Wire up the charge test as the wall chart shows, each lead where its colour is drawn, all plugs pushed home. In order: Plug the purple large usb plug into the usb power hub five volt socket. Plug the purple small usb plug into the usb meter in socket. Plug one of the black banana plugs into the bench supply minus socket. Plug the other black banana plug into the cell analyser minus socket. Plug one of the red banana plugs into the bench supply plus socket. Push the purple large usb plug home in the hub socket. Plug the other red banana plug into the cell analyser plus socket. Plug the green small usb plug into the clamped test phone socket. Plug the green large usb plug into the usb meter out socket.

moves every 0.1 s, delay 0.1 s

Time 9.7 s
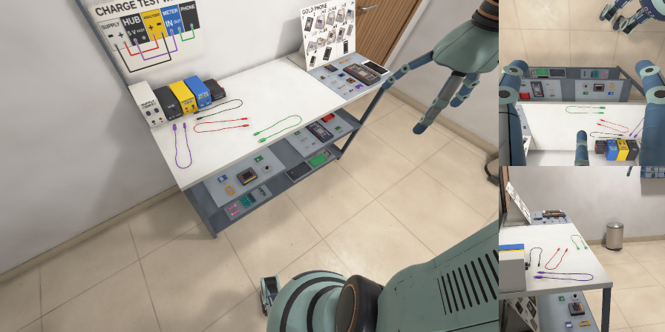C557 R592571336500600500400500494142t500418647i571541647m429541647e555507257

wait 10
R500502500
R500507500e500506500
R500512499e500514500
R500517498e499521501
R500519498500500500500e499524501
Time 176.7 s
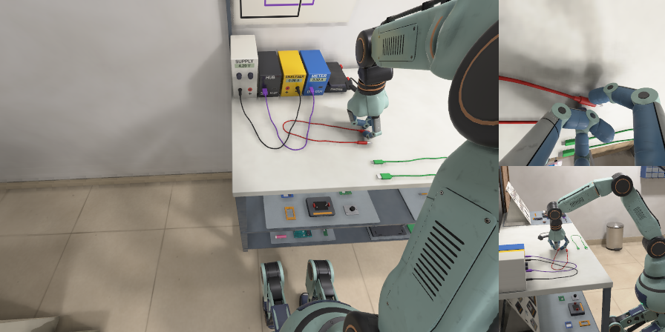C557 R586613353528596492592470473027t500529602i516509633m484509633e555520279

R500500500
hold
Ri493496502m507496502
Rt500500501i492495500m509495499
Ri488493490m512493490
Rt500501502i488493490m512493490
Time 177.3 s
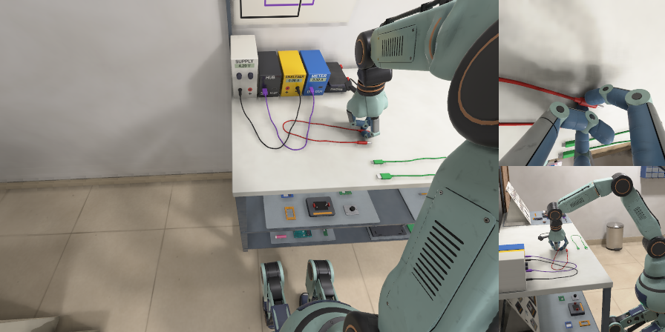C557 R586613353528596492592471473018t500528601i511504633m490505633e555520279

Ri487496490m512494490
Ri485499490m513497490
Rt500499498i484502489m515500489
hold
Ri485501490
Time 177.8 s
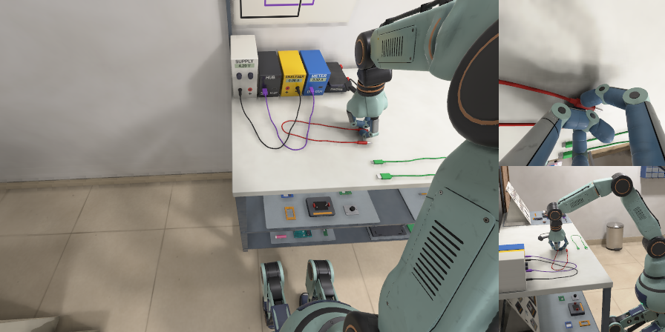C557 R586613353528596492592471473016t500528601i510502630m490502630e555520279

hold
hold
R500496500
R500491501
R500488501
R500489500
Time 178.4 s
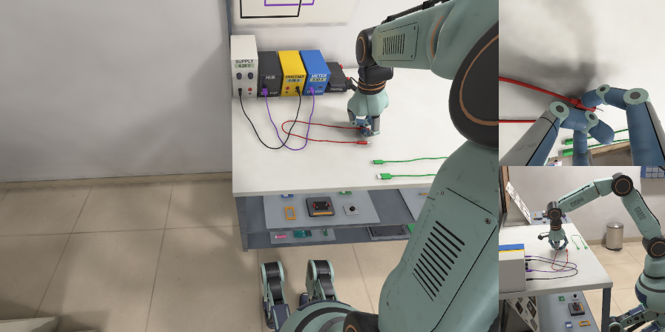C557 R586611353528596492592471473016t500527600i510503630m490503630e555520279

hold
R500498500
hold
hold
R500500501500498500500
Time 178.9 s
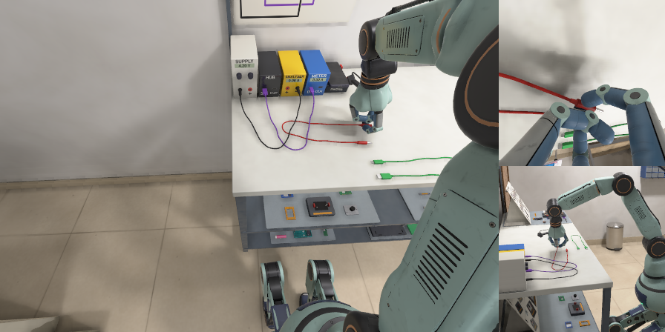C557 R586609353528596492592471473016t500527600i510503630m490503630e555519278

R499499502500495500500
R498498504500491500500
R498497506500488501500
R498497507500485501500
R498497507500483500500
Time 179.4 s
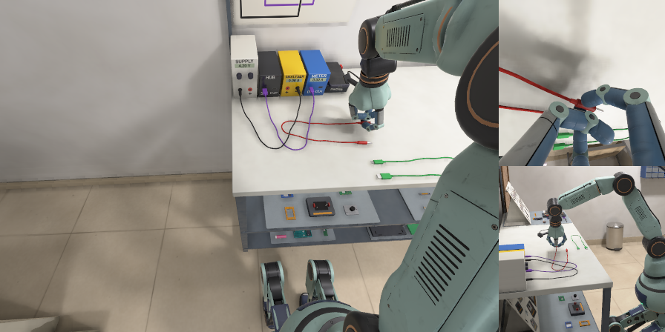C557 R585607356529596497595471491016t500527600i510503630m490503630e554519277

R497497507500481500500
R497496508500481500500
R497496508500481500500
R497497508501481500500
R497497507501481500500
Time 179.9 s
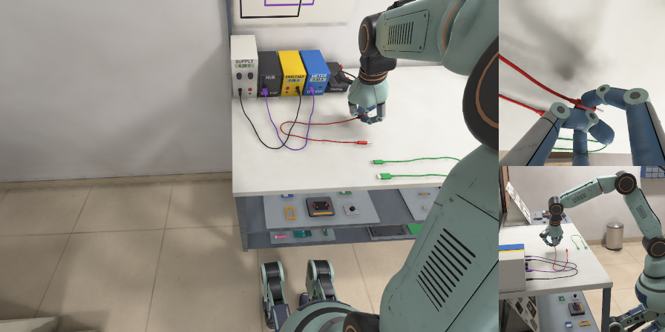C557 R583606361528596508592471525016t500527600i510503630m490503630e554517275

R497496506500481500500
R496496506500481500500
R494497506500482500500
R493497506500482500500
R493498506500481500500
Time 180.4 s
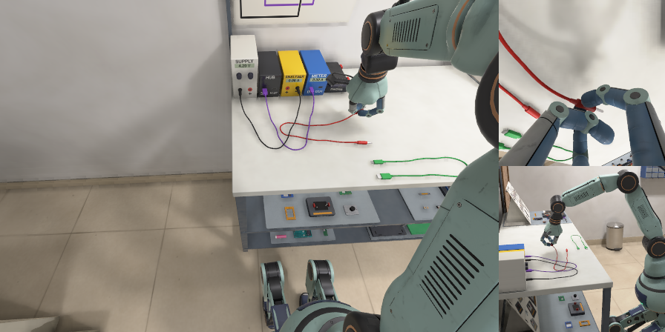C557 R581604364524596517578471556016t500527600i510503630m490503630e554516272

R492499505501481500500
R491499504501481500500
R490498504500481500500
R490498505500482500500
R489498504500482500500
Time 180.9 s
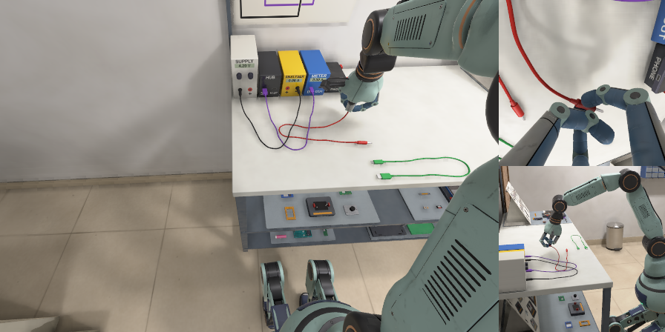C557 R575603367517595525553470579016t500527600i510503630m490503630e553515271

R488498504500481501500
R487499504501481501500
R487500503501482500500
R486499502500481500500
R485498502500481500500
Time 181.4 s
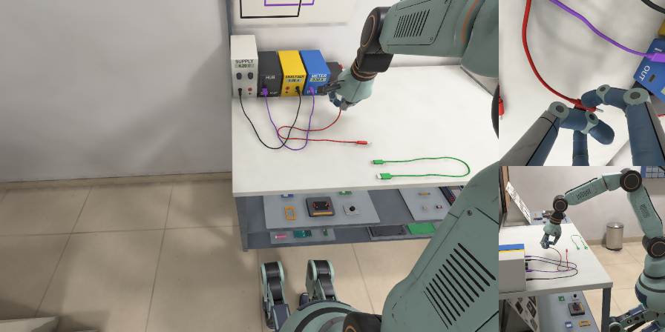C557 R568602369507595529521470593016t500527600i510503630m490503630e553514269

R484499501501481500500
R483499500501481500500
R482499500500482501500
R481499500500482501500
R479499499501481500500
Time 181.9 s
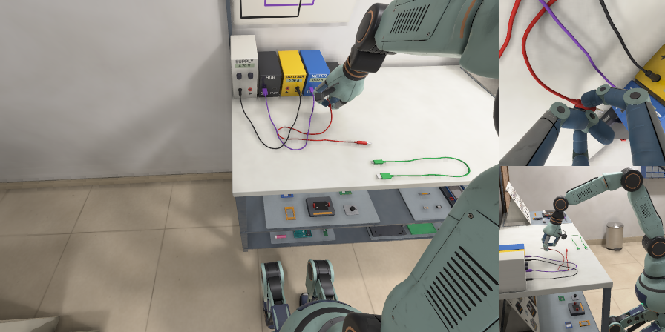C557 R558602370496595531488469594016t500527600i510503630m490503630e552514269

R477499497501481500500
R475499496500481501500
R473500495500481501500
R471500494500482500500
R468499493500482500500
